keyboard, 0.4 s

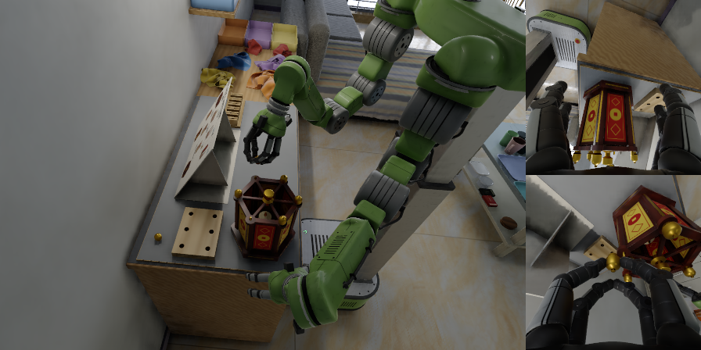R 26 581 597, -31 90 -31, 71 0 -71, 15, tips 18 -15 146, 18 16 146, -18 5 146, -18 -5 145. L 98 700 288, -10 87 49, -98 0 -20, 126, tips 18 74 147, 18 -74 147, -18 -74 147, -18 74 147. Base. Camera 1645, 6 74 67, 100 -8 0

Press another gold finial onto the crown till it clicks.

R> a6 f13 s29 q1 x14
